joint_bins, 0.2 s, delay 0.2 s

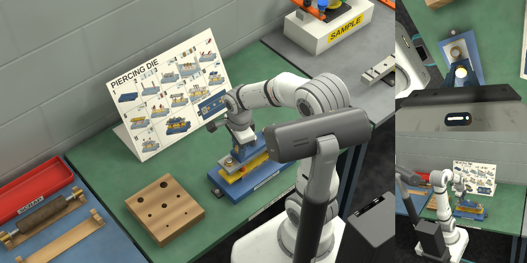R joints -3 -2 137 0 45 -79, 373 13 156, 0 0 -100, 99 -15 0, 27. Torso joints 466. Base. Camera -519 674 1556, 56 -33 -76, -55 -83 -5

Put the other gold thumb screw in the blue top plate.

127 129 128 127 128 218 43 128 128 128 128
